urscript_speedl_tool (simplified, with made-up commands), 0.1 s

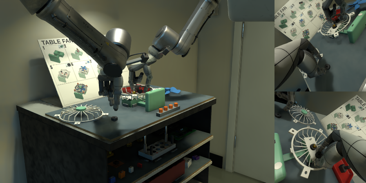R 5 284 1145, 0 100 0, -100 0 5, 14, tips 15 29 134, 17 72 136, 7 46 76, -11 43 71. L -83 278 925, 0 100 0, 38 0 -92, 19, tips 14 -26 134, 16 -75 135, 7 -46 80, -11 -44 71. Camera 346, 0 25 97, 100 2 0

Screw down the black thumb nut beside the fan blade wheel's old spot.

right: speedl(in_tool([0.000, 0.000, 0.000, 0.00, 0.00, 0.00]), a=5)
right: rq_move(224)
right: set_thumb([0.006, 0.014, 0.000])
right: set_index([0.001, -0.019, 0.000])
right: set_middle([0.001, 0.004, 0.017])
right: set_ring([0.000, 0.000, 0.000])
left: speedl(in_tool([0.000, 0.000, 0.000, 0.00, 0.00, 0.00]), a=5)
left: rq_move(209)
left: set_thumb([0.000, 0.000, 0.000])
left: set_index([0.000, 0.000, 0.000])
left: set_middle([0.000, 0.000, 0.000])
left: set_ring([0.000, 0.000, 0.000])
